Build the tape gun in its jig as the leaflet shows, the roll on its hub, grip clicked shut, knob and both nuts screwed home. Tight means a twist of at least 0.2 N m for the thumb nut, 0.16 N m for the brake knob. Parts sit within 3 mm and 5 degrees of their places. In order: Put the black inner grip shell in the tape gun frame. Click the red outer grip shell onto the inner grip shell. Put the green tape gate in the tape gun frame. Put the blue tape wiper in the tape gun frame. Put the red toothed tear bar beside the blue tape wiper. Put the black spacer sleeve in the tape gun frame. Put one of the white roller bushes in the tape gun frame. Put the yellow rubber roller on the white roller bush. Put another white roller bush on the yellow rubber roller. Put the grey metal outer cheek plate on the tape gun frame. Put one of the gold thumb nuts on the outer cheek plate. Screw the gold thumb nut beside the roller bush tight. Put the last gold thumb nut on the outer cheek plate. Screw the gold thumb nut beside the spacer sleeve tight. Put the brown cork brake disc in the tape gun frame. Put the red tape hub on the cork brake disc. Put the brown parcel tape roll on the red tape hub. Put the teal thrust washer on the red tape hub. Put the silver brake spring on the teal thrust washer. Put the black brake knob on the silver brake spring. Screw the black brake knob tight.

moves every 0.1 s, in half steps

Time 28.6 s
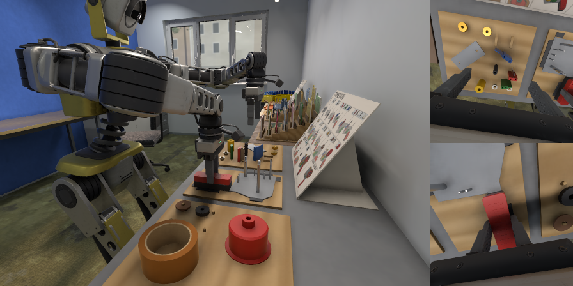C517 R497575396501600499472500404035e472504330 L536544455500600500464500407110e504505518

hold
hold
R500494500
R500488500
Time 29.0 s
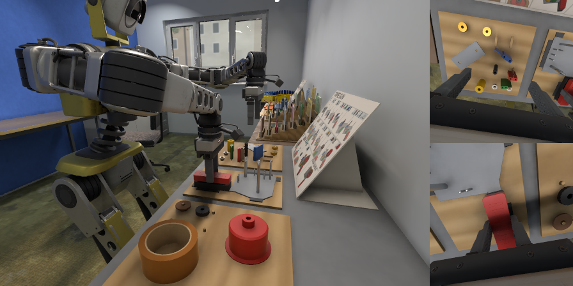C517 R496574396501600499472500404035e472503330 L536544455500600500464500407110e504505518

R500486500
R500488500
R500492500
hold
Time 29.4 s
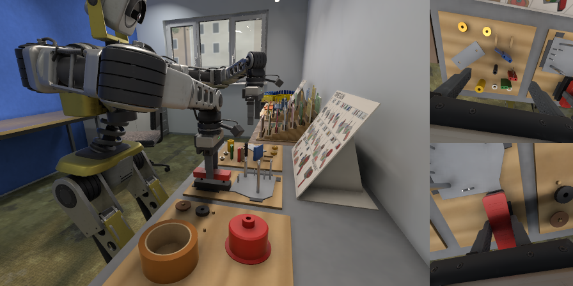C517 R496572396501600499472500404035e472502330 L536544455500600500464500407110e504505518

hold
hold
R503506500500500497500
R503510500
R500512500
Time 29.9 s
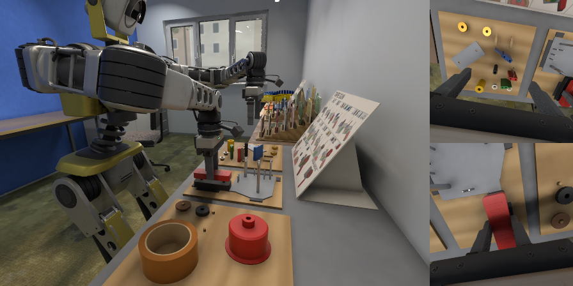C517 R497573396503600499472500404035e472502330 L536544455500600500464500407110e504505518

R498512501499500498500
R498512501
R500512500
R500512500
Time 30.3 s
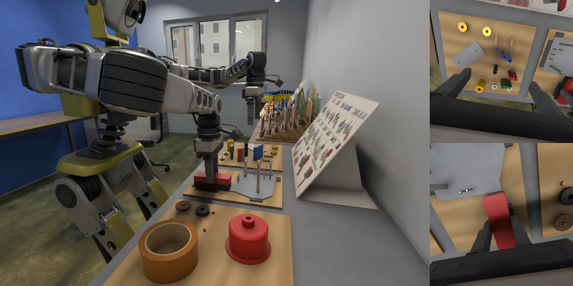C517 R497575396503600499472499404035e472503330 L536544455500600500464500407110e504505518

R500512500
R500512500
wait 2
R500508500
R500504500
R498500501
